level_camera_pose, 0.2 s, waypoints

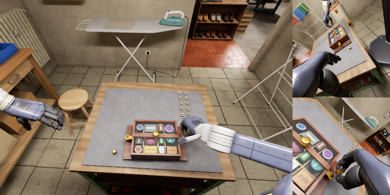R 179 587 311, -1 100 6, -19 -6 98, 9, tips 15 35 123, 24 59 125, 5 59 125, -11 42 56, -22 42 51. L -397 486 284, 0 100 0, -100 0 -6, 96, tips 15 12 123, 21 -106 124, 4 -106 125, -13 -107 122, -28 -104 102. Base. Camera 698, 0 74 67, 100 0 0
R545647328499600506481494598009t500500500i500500500m500500500r500500500l500500500 L401622321500600500400500494096t500500500i500500500m500500500r500500500l500500500 B500500500

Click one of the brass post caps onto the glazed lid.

R545651327499600505481495598000t502524490i497487495m500488494
